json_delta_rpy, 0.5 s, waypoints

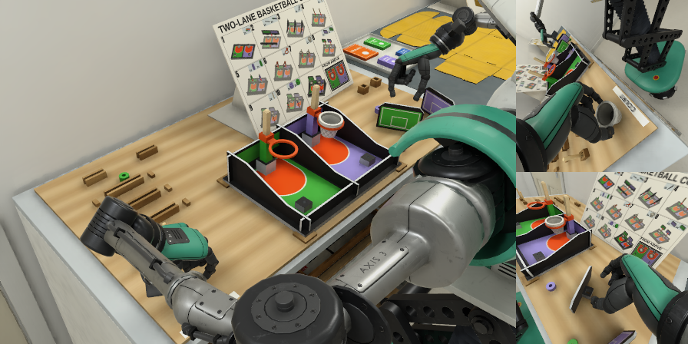R 424 -334 93, -21 40 -89, 89 45 0, 27, tips 15 17 124, 15 76 125, 7 44 74, -10 40 66, -21 39 60. L 351 419 56, 11 -2 -99, 17 98 0, 34, tips 15 -13 124, 15 -80 125, 6 -44 69, -10 -40 61, -21 -39 55. Base. Camera -109 700 707, 57 -54 -62, -69 -72 0

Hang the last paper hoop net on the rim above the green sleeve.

{"right": {"position": {"x": -0.1, "y": -0.3, "z": -0.1}, "thumb": {"thumb_x": 0.1, "thumb_y": -0.7, "thumb_z": -0.1}, "index": {"index_x": 0.1, "index_y": -0.1, "index_z": 0.0}, "middle": {"middle_x": 0.0, "middle_y": 0.0, "middle_z": 0.1}, "ring": {"ring_x": 0.0, "ring_y": 0.0, "ring_z": 0.1}, "little": {"little_x": 0.4, "little_y": 0.1, "little_z": -0.4}}, "left": {"position": {"x": -0.2, "y": -0.4, "z": 4.0}, "grip": 0.20, "thumb": {"thumb_x": 0.3, "thumb_y": -7.7, "thumb_z": -0.5}, "index": {"index_x": 0.6, "index_y": 7.1, "index_z": -0.6}, "middle": {"middle_x": 0.0, "middle_y": 0.0, "middle_z": -4.3}, "ring": {"ring_x": 0.0, "ring_y": -0.5, "ring_z": -2.7}, "little": {"little_x": -0.1, "little_y": -0.5, "little_z": -2.1}}, "base": {"forward": 0.0, "left": 0.1, "turn_left": 0.0}}
